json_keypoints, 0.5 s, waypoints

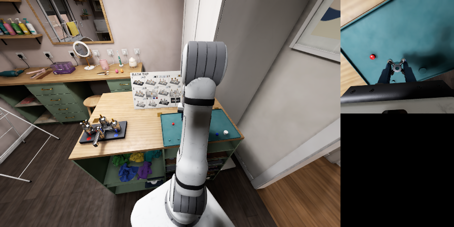R 420 -269 88, -1 0 -100, -69 -73 1, 30. Base. Head -31 43. Camera -5 107 657, 63 -38 -68, -51 -86 0
{"arm": {"points": [421.6, -269.6, 208.0, 437.0, -251.2, 87.8, 402.8, -287.6, 88.2]}, "base": [0.0, 0.0, 0.000], "head": [-0.539, 0.745]}

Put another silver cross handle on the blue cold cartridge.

{"arm": {"points": [507.1, -97.3, 245.1, 522.6, -84.4, 125.0, 489.2, -109.8, 125.2]}, "base": [-0.1, 0.0, 0.000], "head": [-0.537, 0.745]}
